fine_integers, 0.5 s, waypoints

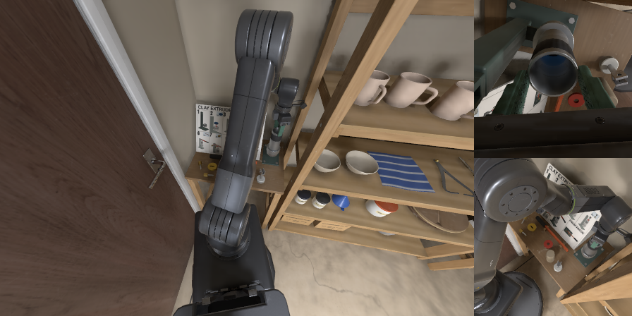R 508 -312 244, 1 0 -100, -100 0 -1, 57. Camera -93 -12 794, 62 -9 -78, -14 -99 0
50770,-31180,24449,-22129,22199,-41,5671

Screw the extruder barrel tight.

50848,-31179,24526,-9517,29895,-68,4664
